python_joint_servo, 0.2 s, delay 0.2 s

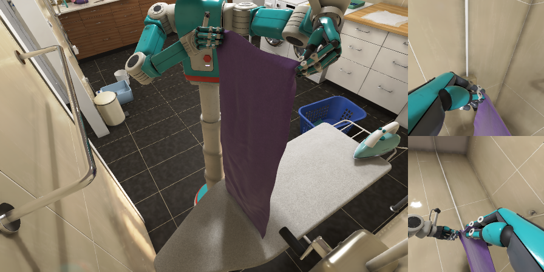R joints 65 9 -69 121 150 59 -36, 309 131 1569, 30 94 15, 80 -33 50, 0, tips 9 27 83, 17 34 83, 3 31 84, -8 28 81, -17 30 72. L joints 95 55 -50 63 75 -67 63, 469 292 1582, 52 -64 -56, -77 -64 0, 0, tips 10 -30 82, 14 -36 84, 2 -29 83, -8 -29 81, -18 -30 72. Torso joints 748. Camera 816 242 1771, -65 -24 -72, -25 96 -9
right.servo_j([1.131, 0.164, -1.211, 2.119, 2.618, 1.035, -0.636])
right.gripper.move(0.000)
right.move_thumb(0.009, 0.027, 0.083)
right.move_index(0.017, 0.034, 0.083)
right.move_middle(0.003, 0.031, 0.084)
right.move_ring(-0.008, 0.028, 0.081)
right.move_little(-0.017, 0.030, 0.072)
left.servo_j([1.662, 0.953, -0.877, 1.105, 1.315, -1.166, 1.100])
left.gripper.move(0.000)
left.move_thumb(0.010, -0.030, 0.082)
left.move_index(0.014, -0.036, 0.084)
left.move_middle(0.002, -0.029, 0.083)
left.move_ring(-0.008, -0.029, 0.081)
left.move_little(-0.018, -0.030, 0.072)
torso.move(0.748)

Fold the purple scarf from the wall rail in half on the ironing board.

right.servo_j([1.132, 0.109, -1.247, 2.122, 2.617, 1.070, -0.666])
right.move_thumb(0.011, 0.042, 0.078)
right.move_index(0.013, 0.024, 0.079)
right.move_middle(0.003, 0.026, 0.081)
right.move_ring(-0.008, 0.029, 0.080)
right.move_little(-0.018, 0.030, 0.073)
left.servo_j([1.638, 1.020, -0.856, 1.141, 1.359, -1.191, 1.042])
left.move_thumb(0.011, -0.043, 0.078)
left.move_index(0.013, -0.027, 0.081)
left.move_middle(0.003, -0.026, 0.082)
left.move_ring(-0.008, -0.030, 0.081)
left.move_little(-0.017, -0.030, 0.072)
